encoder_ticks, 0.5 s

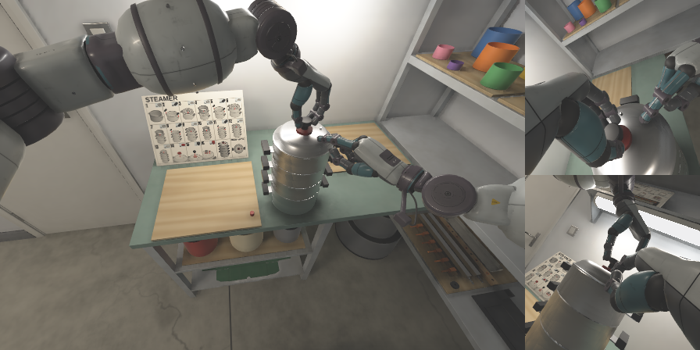R joints 71 90 -79 133 -61 -22 135, 587 -279 271, 63 37 -68, 59 34 73, 0, tips 44 96 117, 40 136 150, 7 50 81. L joints 112 18 -85 95 84 -59 12, 678 -204 357, 0 1 -100, -40 92 1, 27, tips 22 -34 153, 34 -81 154, 9 -82 155. Torso joints 496. Base. Head -8 47. Camera 182 -11 683, 68 -9 -73, -14 -99 0
2850,3073,1154,3556,1354,1803,3582,0,44,96,117,40,136,150,7,50,81,3322,2258,1083,3132,3008,1371,2183,27,22,-34,153,34,-81,154,9,-82,155,496,0,0,2048,1957,2583

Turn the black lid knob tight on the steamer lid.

2851,3072,1155,3553,1391,1818,3545,0,44,96,117,39,120,154,7,50,81,3262,2176,1174,2925,3309,1180,1497,12,22,-47,149,33,-74,153,9,-73,152,496,0,0,2048,1957,2583
